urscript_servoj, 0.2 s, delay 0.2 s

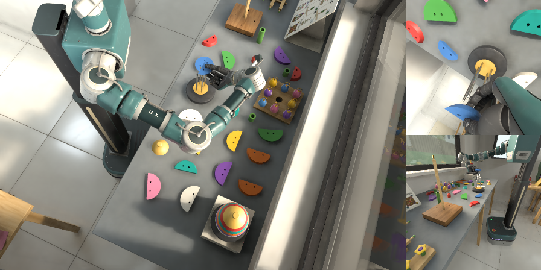R joints 71 23 -81 79 125 -95 82, 401 70 1005, -90 44 0, 1 2 -100, 9, tips 16 35 124, 24 59 125, 6 58 125, -10 43 56, -22 42 51. Torso joints 729. Base. Camera 384 -652 2061, 1 38 -93, 100 6 4
servoj([1.2393, 0.4041, -1.4090, 1.3802, 2.1790, -1.6602, 1.4304])
rq_move(231)
set_thumb([0.016, 0.035, 0.124])
set_index([0.024, 0.059, 0.125])
set_middle([0.006, 0.058, 0.125])
set_ring([-0.010, 0.043, 0.056])
set_little([-0.022, 0.042, 0.051])
set_torso([0.729])
set_base([0.000, 0.000, 0.0000])

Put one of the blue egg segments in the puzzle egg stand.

servoj([1.2303, 0.3974, -1.4127, 1.3729, 2.1606, -1.6611, 1.3985])
rq_move(255)
set_thumb([0.017, 0.051, 0.118])
set_index([0.022, 0.051, 0.122])
set_middle([0.006, 0.051, 0.122])
set_ring([-0.010, 0.044, 0.055])
